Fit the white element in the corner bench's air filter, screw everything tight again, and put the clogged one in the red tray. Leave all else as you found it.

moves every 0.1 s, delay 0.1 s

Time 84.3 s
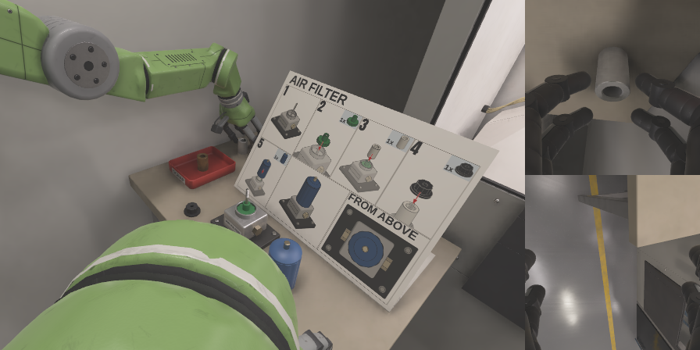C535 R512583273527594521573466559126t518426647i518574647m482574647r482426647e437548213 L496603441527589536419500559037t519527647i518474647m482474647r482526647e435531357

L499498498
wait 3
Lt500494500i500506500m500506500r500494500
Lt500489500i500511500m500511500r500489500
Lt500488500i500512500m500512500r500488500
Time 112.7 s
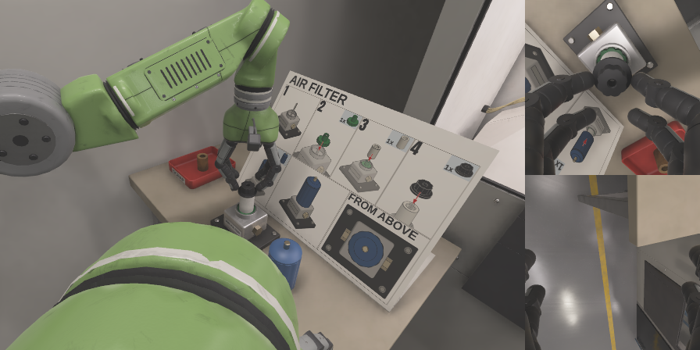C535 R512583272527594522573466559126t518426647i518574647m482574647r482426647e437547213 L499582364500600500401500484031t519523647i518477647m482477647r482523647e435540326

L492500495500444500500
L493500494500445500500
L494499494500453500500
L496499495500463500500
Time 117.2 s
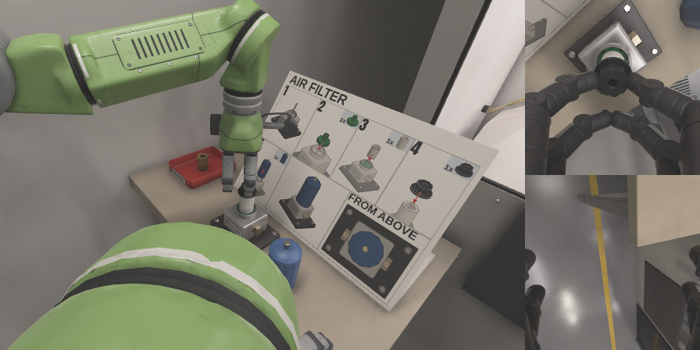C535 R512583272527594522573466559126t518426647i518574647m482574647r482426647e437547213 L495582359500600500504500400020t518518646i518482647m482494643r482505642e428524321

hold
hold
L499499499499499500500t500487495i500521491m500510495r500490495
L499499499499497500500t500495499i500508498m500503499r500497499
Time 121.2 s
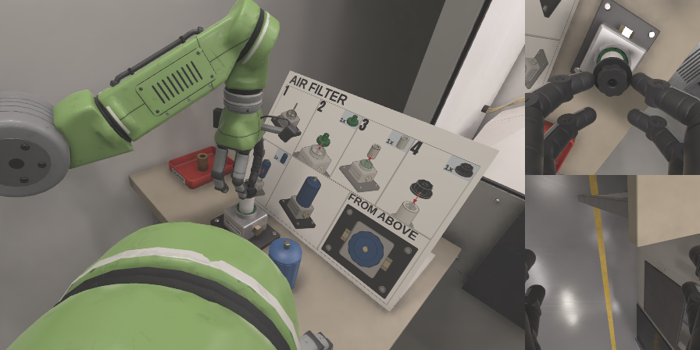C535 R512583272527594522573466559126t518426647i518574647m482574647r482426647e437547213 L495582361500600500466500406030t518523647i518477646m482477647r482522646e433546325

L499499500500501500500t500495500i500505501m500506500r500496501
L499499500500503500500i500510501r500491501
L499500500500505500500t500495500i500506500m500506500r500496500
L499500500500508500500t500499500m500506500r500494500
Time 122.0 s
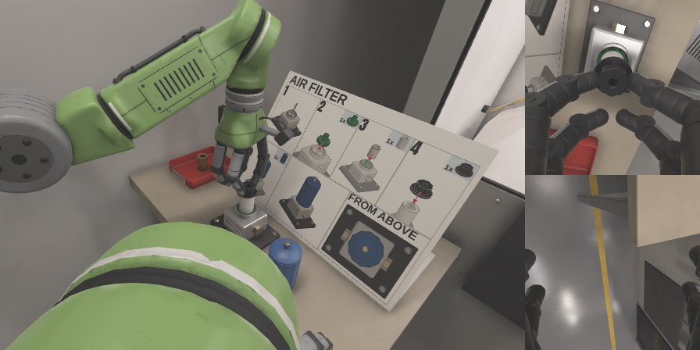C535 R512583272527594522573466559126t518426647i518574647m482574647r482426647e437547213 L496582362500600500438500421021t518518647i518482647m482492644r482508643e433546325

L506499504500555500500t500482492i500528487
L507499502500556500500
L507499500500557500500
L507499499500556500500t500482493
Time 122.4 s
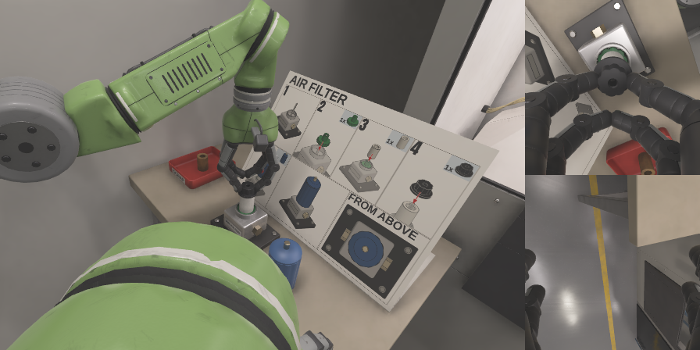C535 R512583272527594522573466559126t518426647i518574647m482574647r482426647e437547213 L499582364500600500400500490020t518517646i518481647m482494642r482505642e435543326

L507499497500556500500
L506499496500556500500
L505499494500557500500
L504499493500557500500
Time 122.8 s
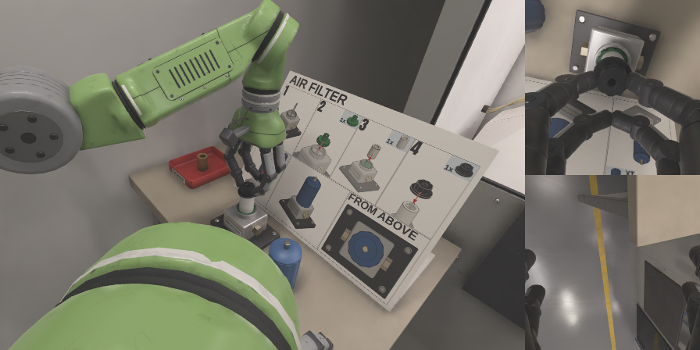C535 R512583272527594522573466559126t518426647i518574647m482574647r482426647e437547213 L503582363500600500425500566020t518517647i518481647m482494642r482505642e437539326

L502499492500556500500
L501499492500556500500
L499499491500557500500
L497499491500557500500
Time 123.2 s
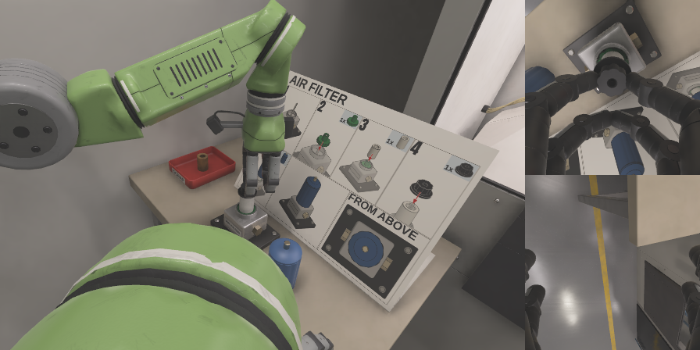C535 R512584272527594522573466559126t518426647i518574647m482574647r482426647e437547213 L504582359500600500498500600020t518517646i518481647m482494642r482505642e437537325

L495499492501556500500
L494499493501556499500
L493499494500556500500
L492499496500557500500
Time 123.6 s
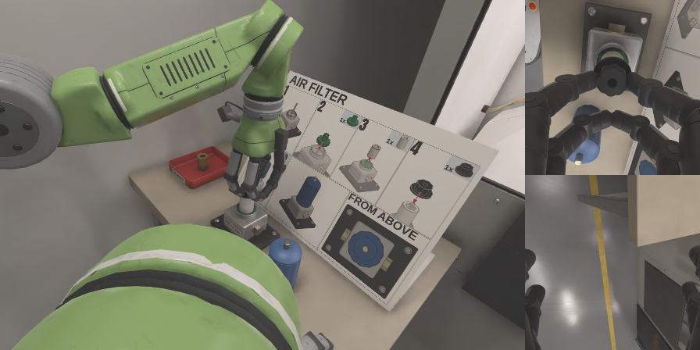C535 R512584272527594522573466559126t518426647i518574647m482574647r482426647e437547213 L503582356500600500572500570020t518517647i518481647m482494642r482505642e435535323

L491499497500557500500
L490499499500556500500
L490499501500556500500
L491499502500556500500
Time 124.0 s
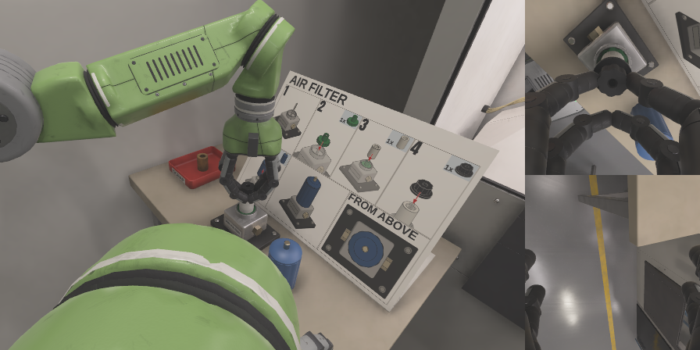C535 R512583272527594522573466559126t518426647i518574647m482574647r482426647e437547213 L500582355500600500600500494020t518517647i518481647m482494642r482505642e432533321

L491499504500557499500
L492499506500557499500
L494499507500556500500
L495499507500555500500
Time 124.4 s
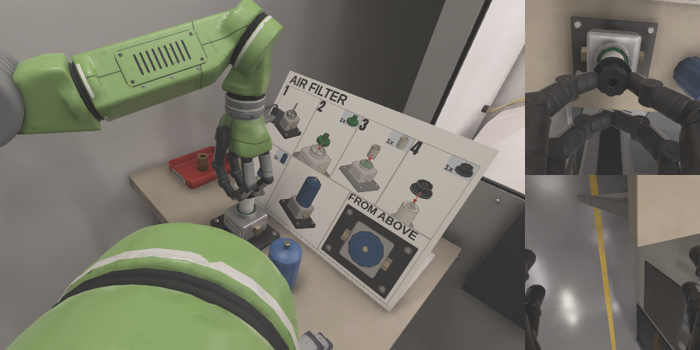C535 R512583272527594522573466559126t518426647i518574647m482574647r482426647e437547213 L496582356500600500563500423020t518517647i518481647m482494642r482505642e429530320

L497499507500548500500
L498499506500537500500
L499499503500521500500
hold
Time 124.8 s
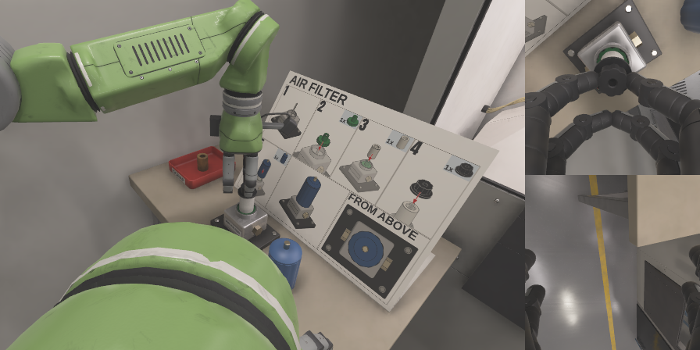C535 R512583272527594522573466559126t518426647i518574647m482574647r482426647e437547213 L495582359500600500506500400020t518517647i518481647m482494642r482505642e428527321

hold
hold
L499499500500498500500t500491497i500515495m500507497r500493497
L499499499500497500500t500501500i500501500m500501500r500499500
L499499499500496499500i500499500m500499500r500501500
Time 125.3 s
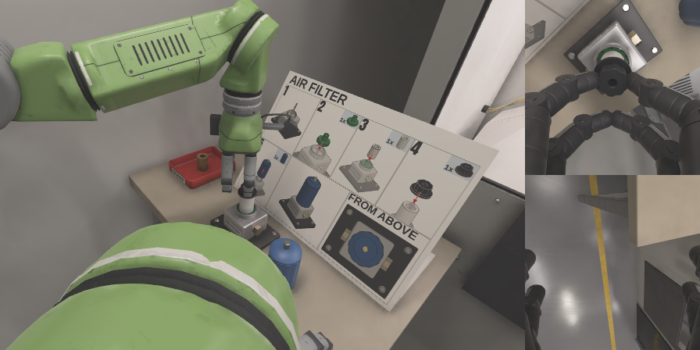C535 R512583272527594522573466559126t518426647i518574647m482574647r482426647e437547213 L495582359499600500504500400020t518517647i518481647m482494642r482505642e428527321

L499500499500493499500t500501500i500498500m500499500r500502500
L500500497500484500500t500501500i500498500m500498500
L501499495500473500500t500502500i500497500m500498500r500502500
L502499494500460500500t500505499i500496499m500490501r500510501
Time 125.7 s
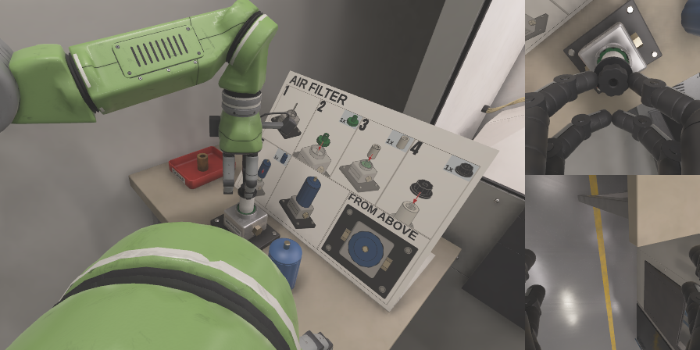C535 R512583272527594522573466559126t518426647i518574647m482574647r482426647e437547213 L495582358500600500517500401025t518520647i518479647m482492643r482507643e428528321

L503500493500450500500t500505499i500498499m500488502r500512502
L504500493500445500500t500502500m500489503r500512503
L506499493500444500500t500499500m500493502
L507499495500443500500r500505502
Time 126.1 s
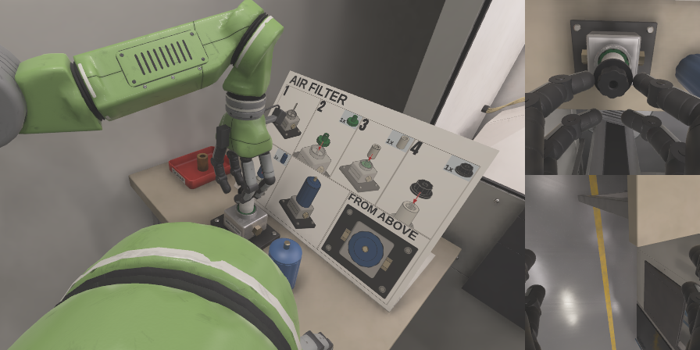C535 R512583272527594522573466559126t518426647i518574647m482574647r482426647e437547213 L497583356500600500575500434032t518525646i518477647m482481645r482518645e429531321

L507499497500444500500m500498501
L507500499500444499500
L507499501500444499500
L507499502500444500500m500499500
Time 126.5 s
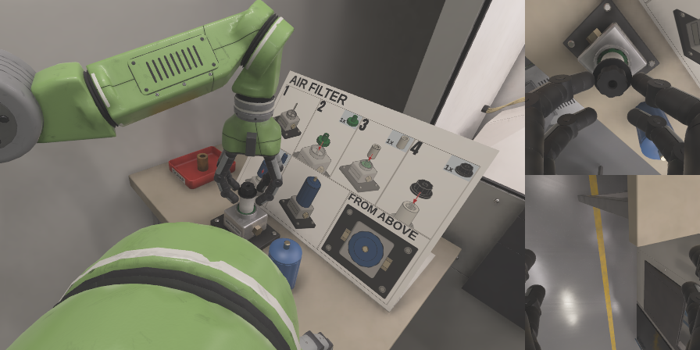C535 R512583272527594522573466559126t518426647i518574647m482574647r482426647e437547213 L500583355500600500600500510030t518523646i518477647m482478646r482522647e432534321

L507499504500443500500
L505499506500444500500
L504499507500444500500
L502499507500444500500
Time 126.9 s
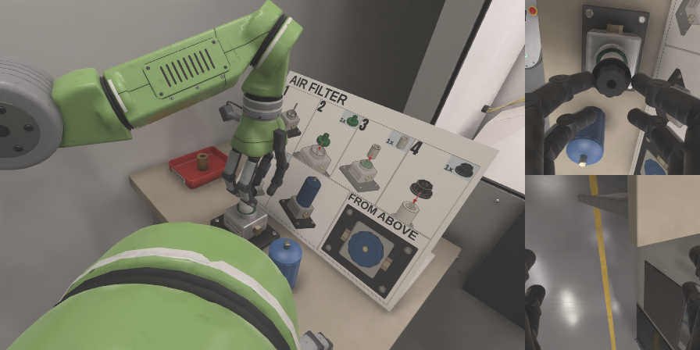C535 R512583272527594522573466559126t518426647i518574647m482574647r482426647e437547213 L503582357500600500561500580030t518523646i518477647m482477647r482523647e436536323

L500499508501444500500
L499499508500444500500
L497499508500443500500
L495499507500444500500
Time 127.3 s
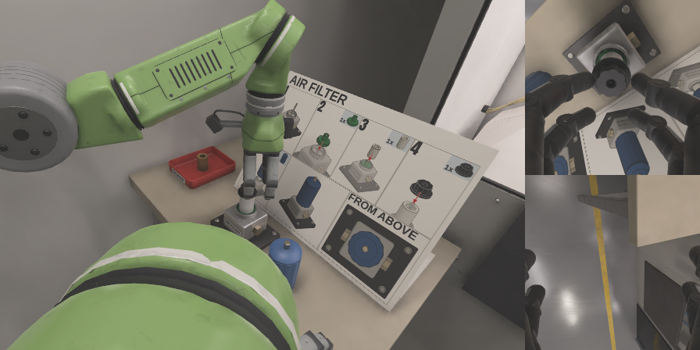C535 R512583272527594522573466559126t518426647i518574647m482574647r482426647e437547213 L504582360500600500483500599030t518523646i518477647m482477647r482523647e438538325

L494500506500445500500
L494499505500453500500
L495499503500463500500
L497499501501479500500
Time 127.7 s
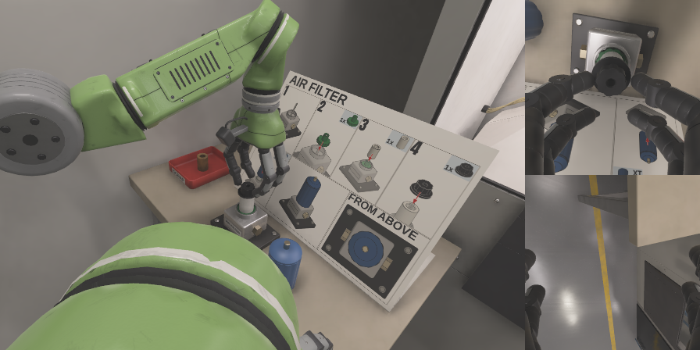C535 R512583272527594522573466559126t518426647i518574647m482574647r482426647e437547213 L502582363500600500419500559030t518523646i518477647m482477647r482523647e437540327

hold
L499500499
hold
Lt500497500i500503500m500503500r500497500
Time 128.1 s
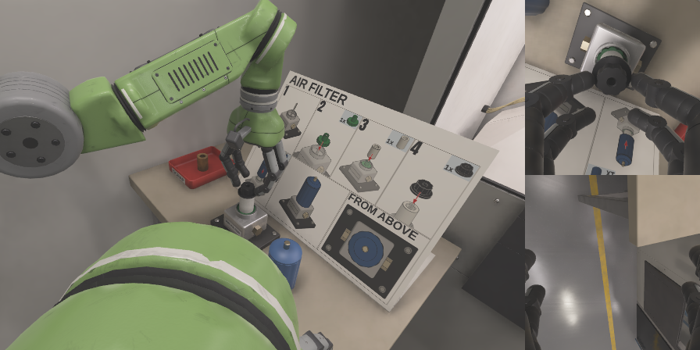C535 R512583272527594522573466559126t518426647i518574647m482574647r482426647e437547213 L502582364500600500410500543030t518523646i518477647m482477647r482523647e437541327

L499499499500501500500t500492500i500508500m500508500r500495500
L499499499500502500500t500495500i500505500m500510500r500495500
L499499499500504500500t500495500i500501500m500505500r500495500
L500499499500508500500t500501500m500504500r500495500
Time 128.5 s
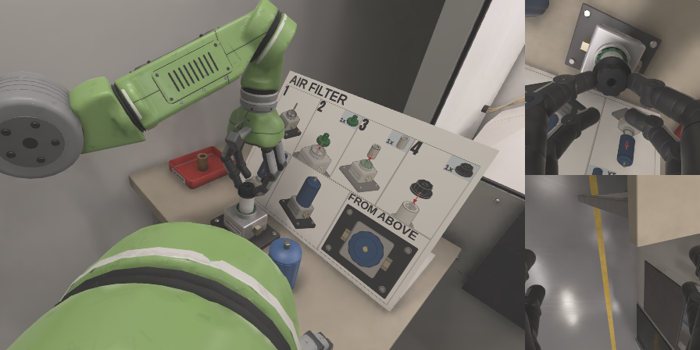C535 R512583272527594522573466559126t518426647i518574647m482574647r482426647e437547213 L502582363500600500410500544023t518518647i518480647m482483647r482519647e437541327

L501499498500516500500t500497499i500507498m500504499r500496499
L502499497500527500500t500490496i500517494m500513495r500488495
L503500495500540500500t500483493i500525490m500521490r500480490
L504499493500549500500t500483493i500527488m500520490r500480490
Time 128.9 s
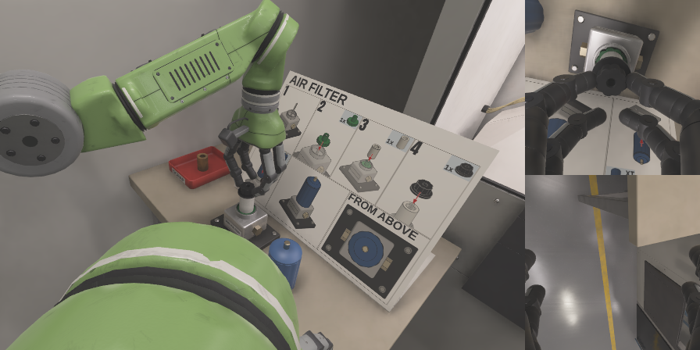C535 R512583272527594522573466559126t518426647i518574647m482574647r482426647e437547213 L502582363500600500423500564022t518517647i518480647m482489645r482513645e437540326

L503499492500554500500t500482493i500528488
L501499491500555500500
L499499491500555500500
L498499491500555500500
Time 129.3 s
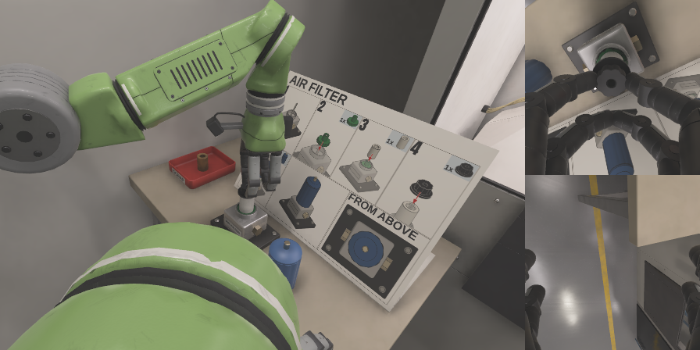C535 R512583272527594522573466559126t518426647i518574647m482574647r482426647e437547213 L504583360500600500488500599020t518516646i518480647m482496643r482507643e438538325

L496499492500555500500
L494499492500555500500
L493499493500556500500
L492499495500556500500
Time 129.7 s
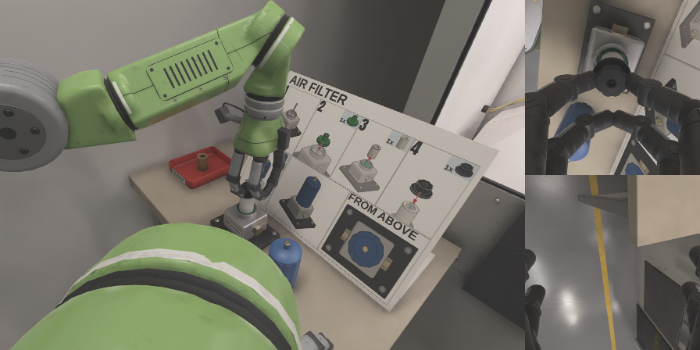C535 R512584272527594522573466559126t518426647i518574647m482574647r482426647e437547213 L503583357500600500563500578020t518516647i518480647m482496643r482507643e436536323

L491499496500555500500
L490499498500554500500
L491499500500551500500
L492499501500546500500
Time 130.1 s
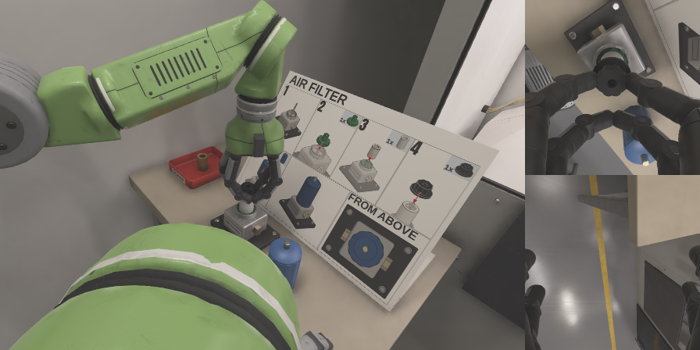C535 R512583272527594522573466559126t518426647i518574647m482574647r482426647e437547213 L500583355500600500600500508020t518517647i518481647m482496643r482507643e432534321

L493499502500540500500
L493500503500536500500t500483493r500487494
L495499503500532499500
L495499503500528500500
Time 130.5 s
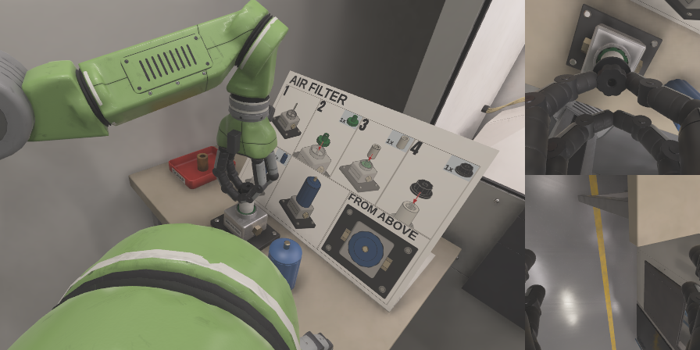C535 R512583272527594522573466559126t518426647i518574647m482574647r482426647e437547213 L498583355500600500586500450020t519517647i518481647m482496643r482507643e430532321

L496499503500525500500
L497500503500522500500i500527488m500512494
L497500503500518499500
L498500502500514500500
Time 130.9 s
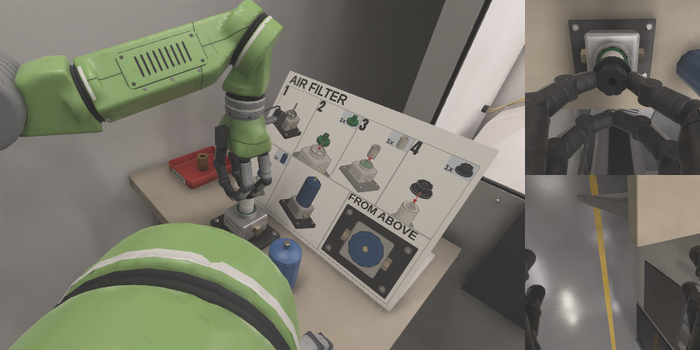C535 R512583272527594522573466559126t518426647i518574647m482574647r482426647e437547213 L496583356500600500562500421020t519517647i518480647m482496643r482507643e429531321

L499500502500508500500
Lt499483493i500526489r500488495
hold
hold
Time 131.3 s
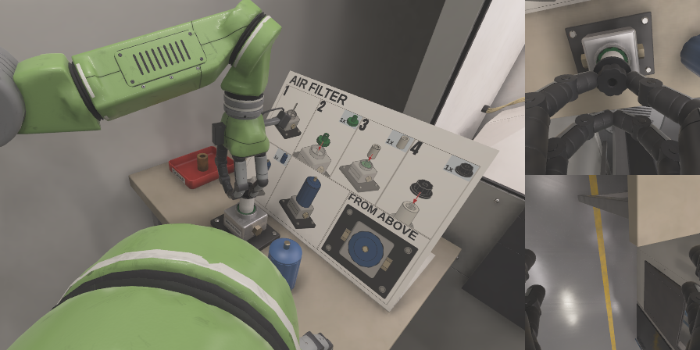C535 R512583272527594522573466559126t518426647i518574647m482574647r482426647e437547213 L496583357500600500551500414021t519517647i518481647m482495643r482507643e429530321

L499500502500509500500i500525489
L498500503500517500500t499484493m500511494r500489494
L498500503500520499500
L497500503500519500500i501525489
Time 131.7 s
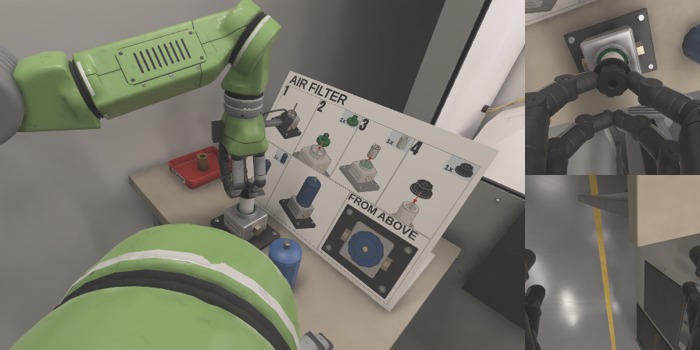C535 R512584272527594522573466559126t518426647i518574647m482574647r482426647e437547213 L496583357500600500537500407021t519517647i518481647m482495643r482506643e429530321

L497500501500513500500
hold
Lt499483493i501526489m500512494r500488494
hold
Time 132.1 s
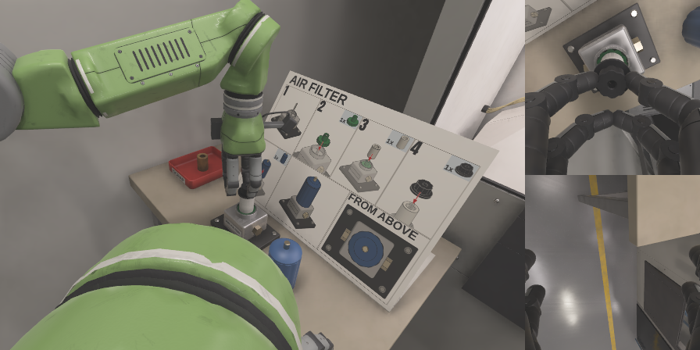C535 R512583272527594522573466559126t518426647i518574647m482574647r482426647e437547213 L496583358500600501523500403020t519517647i518481647m482495643r482506643e428529321

Lt499487495i501520492m500510495r500491496
L498500500499499500500t500495499i500507498m500503499r500497499
L498500500499498500500t500501500i500499500m500499500r500501500
L498500500500497500500t500501500i500498500m500499500r500501500
L498500500500497500500t500502500i500497500m500498500r500502500
L498500500500497500500t500502500i500497500m500498500r500502500
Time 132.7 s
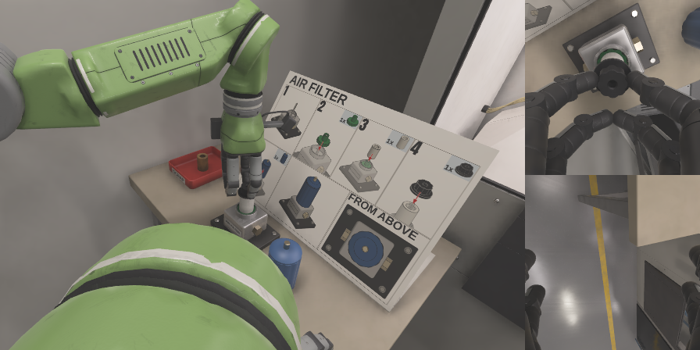C535 R512583272527594522573466559126t518426647i518574647m482574647r482426647e437547213 L496583358500600500525500403024t520519647i518480647m482494643r482508643e428529321

L499498500500496500500t499505499i500495500m500492501r500508501
L499495499500491500500t499511499i500491500m500482502r500516502
L500490499500485500500t499515499i500487500m500477503r500522503
L501486497500477500500t500516500i500483499m500475502r500523502
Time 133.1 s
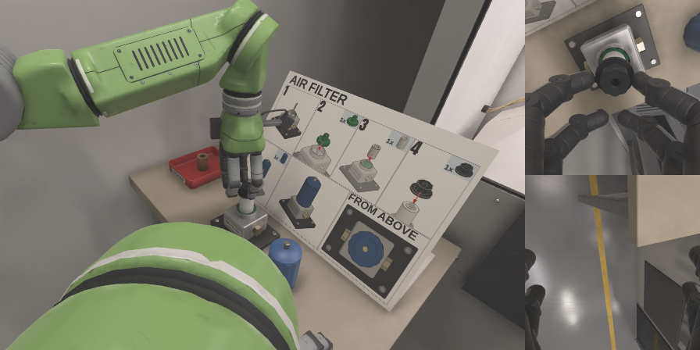C535 R512583272527594522573466559126t518426647i518574647m482574647r482426647e437547213 L495582358500600500533500405034t519525647i518475647m482486644r482515644e428529321

L504485493500469500500t500510500i500488499m500482501r500517501
L509489485500460500500i500494499r500510500
L515494478500454500500t500501500m500495500r500505500
L519499473500452500500
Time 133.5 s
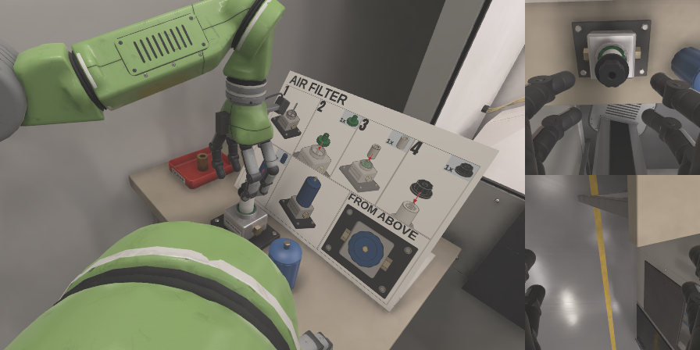C535 R512583272527594522573466559126t518426647i518574647m482574647r482426647e437547213 L498577355500600500570500428064t519540647i518460647m482462646r482537646e430529321

L521502470500451500500
L522504469500450500500
L522505469500451500500
L520506471500454499500
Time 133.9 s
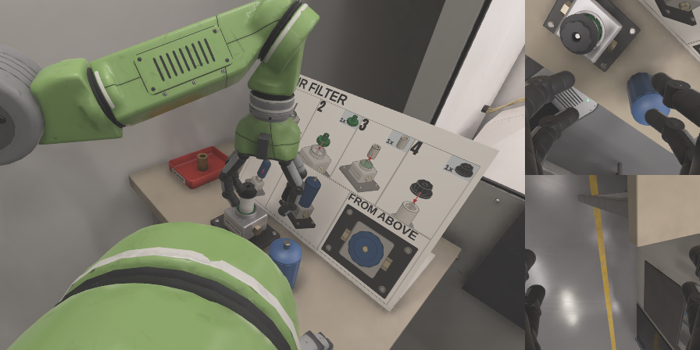C535 R512583272527594521573466559126t518426647i518574647m482574647r482426647e437547213 L507578344500600500600500492064t519540647i518460646m482461646r482539647e436532318

L517507475500459499500
L513506481500465499500
L509505485500472500500
L505505491500480500500
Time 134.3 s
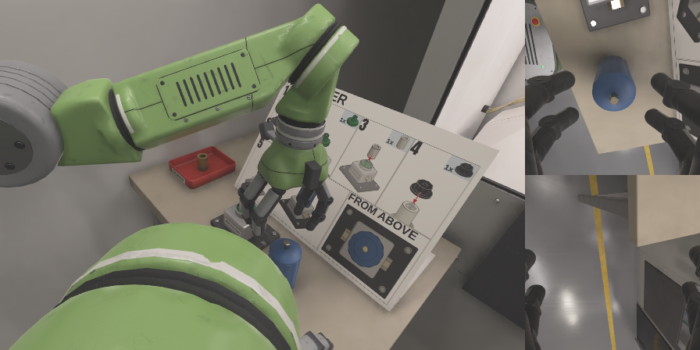C535 R512583272527594522573466559126t518426647i518574647m482574647r482426647e437547213 L515581333500600500586500550064t519540647i518460646m482461646r482539647e442535315

L502504495500487499500
hold
hold
L499500500500500500500
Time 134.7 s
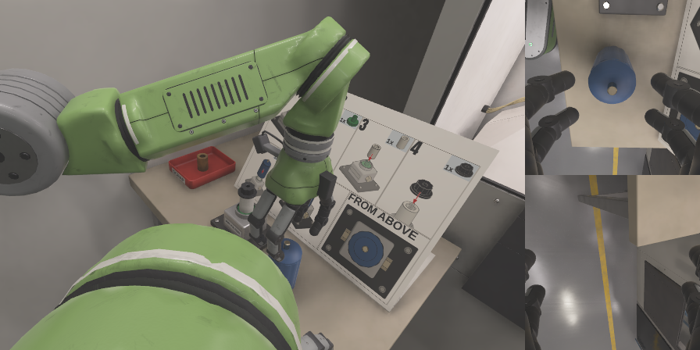C535 R512584272527594522573466559126t518426647i518574647m482574647r482426647e437547213 L517582331500600500574500567064t519540647i518460646m482461646r482539647e443536314

L499500500
L499500500t500497500i500503500m500503500r500497500
L499505500t500498500
L499511500t500492499i500512499m500512499r500488499
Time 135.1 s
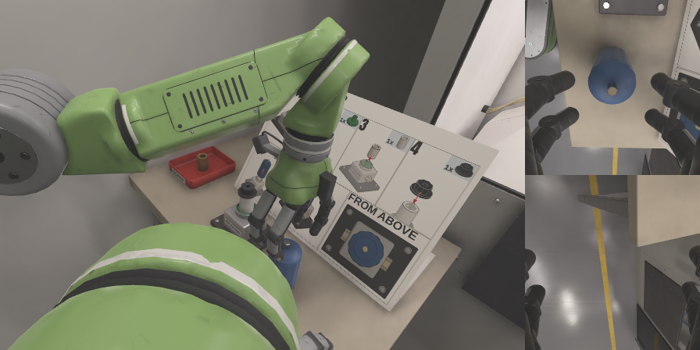C535 R512583272527594522573466559126t518426647i518574647m482574647r482426647e437547213 L517583331500600500574500567064t519540647i518460646m482461646r482539647e443536314

L499518500t500497500i500503500m500503500r500497500
L499521500t500493499i500509499m500509499r500491499
L499521499t500501501i500498501m500497501r500503501
L499517499t500501500r500503500
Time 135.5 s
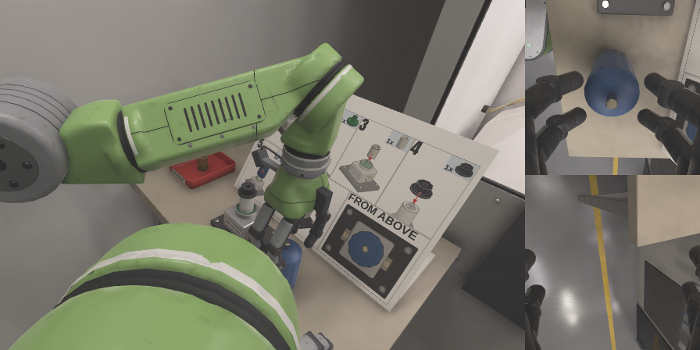C535 R512583272527594522573466559126t518426647i518574647m482574647r482426647e437547213 L517590331499600500574500567051t519534646i518467646m482468646r482532646e443539314

L498512500
L498507500i500498500m500498500
L499503500r500501500
hold
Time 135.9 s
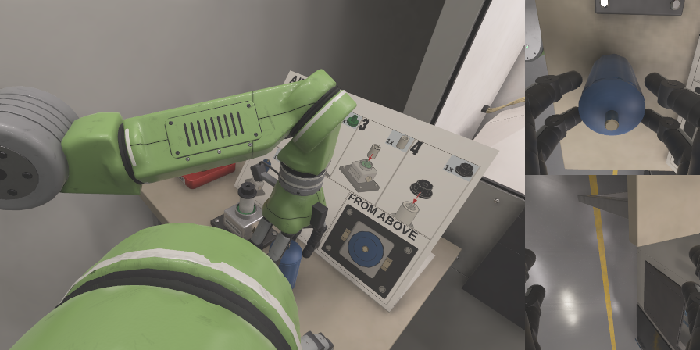C535 R512583272527594522573466559126t518426647i518574647m482574647r482426647e437547213 L517596331500600500574500567053t519535646i518466647m482466647r482535646e442541314

hold
L499499500499498500500t500497500i500503500m500503500r500497500
L499499500499497500500t500492500i500509500m500509500r500492500
L499499500500497500500t500494500i500505500m500505500r500495500
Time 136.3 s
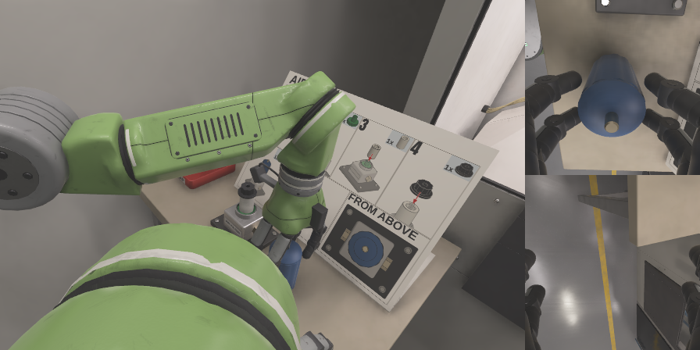C535 R512583272527594522573466559126t518426647i518574647m482574647r482426647e437547213 L517596331500600500573501569051t519534646i518466647m482466647r482534646e442541314

Lt500493499i500510498m500511498r500490498
L499499499500498499500t500486496i500521493m500522493r500479494
L499499500500496499500t500478492i500533487m500533487r500468488
L499494500500491500500t500477491i500532487m500532486r500468487
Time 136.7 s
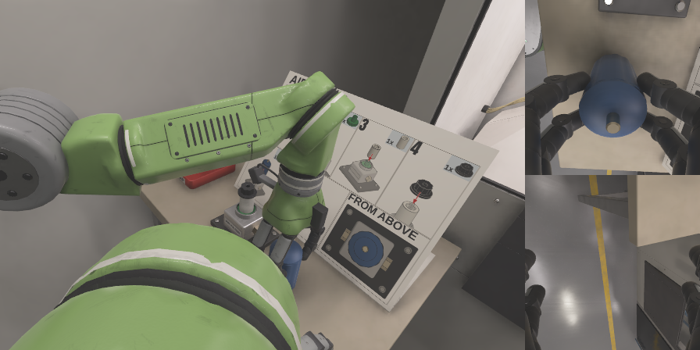C535 R512584272527594522573466559126t518426647i518574647m482574647r482426647e437547213 L517596331500600500570500571037t519527646i518474646m482474646r482527646e442541314

L499488500500485500500i500530488m500531487
L499480500500475500500t499478492
L498474500500466500500
L498469501500458500500
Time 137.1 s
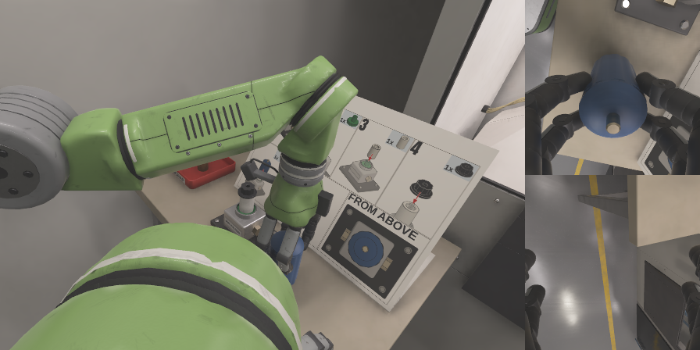C535 R512584272527594522573466559126t518426647i518574647m482574647r482426647e437547213 L517590331500600500548500588036t519526645i518475645m482474646r482526645e442540314

L498467502500453500500
L497467504500450500500
L496469506500450501500
L494472508500450501500
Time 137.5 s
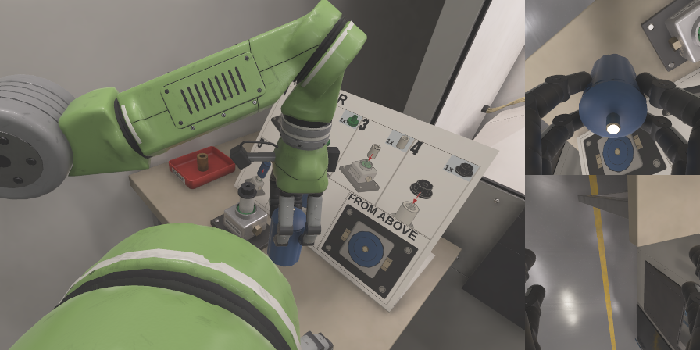C535 R512584272527594522573466559126t518426647i518574647m482574647r482426647e437547213 L516577332501600500481500598036t519526646i518475645m482474646r482526645e444538314

L493474511500451500500
L491477514500451500500
L489479517499451500500
L487482520499451500500
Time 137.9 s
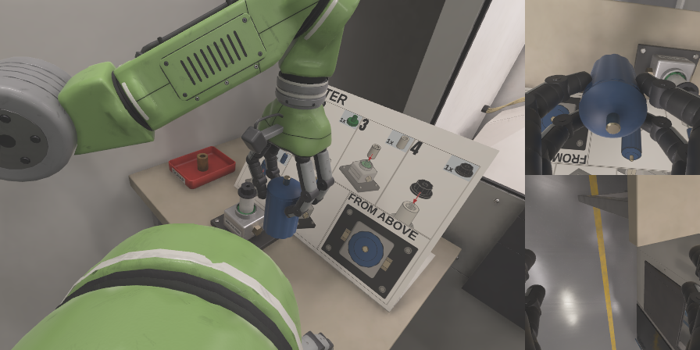C535 R512584272527594522573466559126t518426647i518574647m482574647r482426647e437547213 L513567337501600500421500561036t519526646i518475645m482474646r482526645e444534317

L485485523500451501500
L484489526500451501500
L484492528500451500500
L484494527500452500500
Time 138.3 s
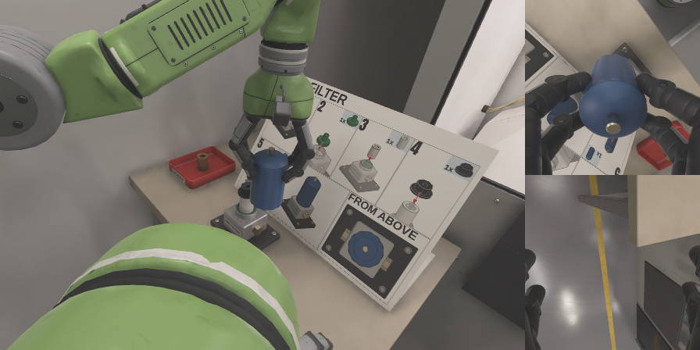C535 R512583272527594522573466559126t518426647i518574647m482574647r482426647e437547213 L507562347500600500400500493036t519526646i518475645m482474646r482526645e440528320

L485496524500454500500
L488499519500458500500
L490501514500463500500
L493503510500470500500
